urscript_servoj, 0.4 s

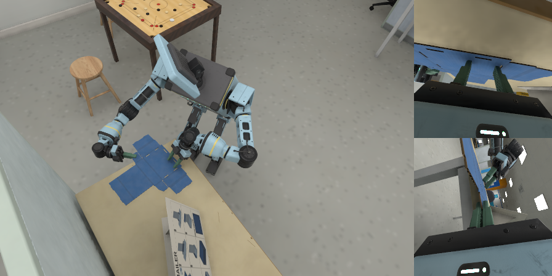R joints 92 23 -39 45 134 -101 1, 602 -146 852, -32 95 0, 0 0 100, 2. L joints 120 36 -83 125 -127 78 -114, 532 66 868, 59 -26 -77, 41 91 0, 50. Torso joints 281. Base. Camera 1119 544 2251, -50 -23 -83, -48 88 4
servoj([1.6104, 0.4033, -0.6855, 0.7934, 2.3434, -1.7547, 0.0247]) # right
rq_move(250) # right
servoj([2.0999, 0.6336, -1.4471, 2.1737, -2.2109, 1.3631, -1.9960]) # left
rq_move(140) # left
set_torso([0.281])
set_base([0.000, 0.000, 0.0000])

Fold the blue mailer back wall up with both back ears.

servoj([1.6305, 0.4416, -0.7225, 0.8679, 2.3157, -1.7135, -0.0446]) # right
rq_move(254) # right
servoj([2.0999, 0.6295, -1.4499, 2.1672, -2.2032, 1.3619, -2.0033]) # left
rq_move(139) # left
set_torso([0.280])
